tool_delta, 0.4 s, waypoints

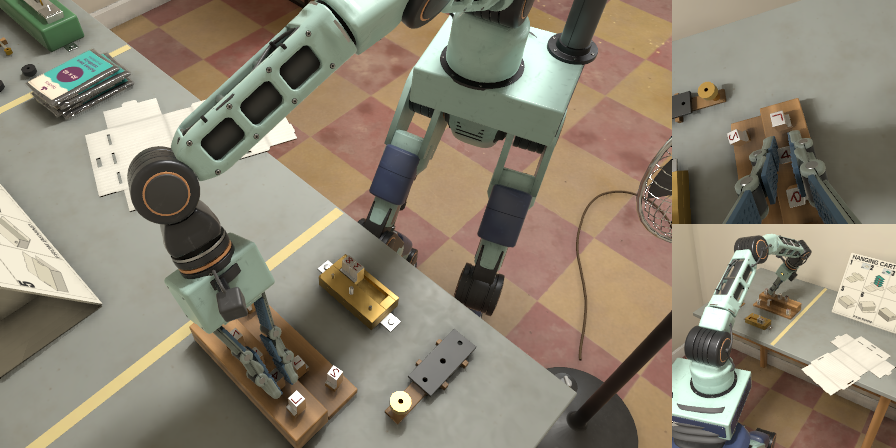R -76 678 287, 36 87 -35, -72 1 -70, 14. Base. Camera 1557, 0 79 61, 100 0 0

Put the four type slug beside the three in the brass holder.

R507464479500500500486 B500500500
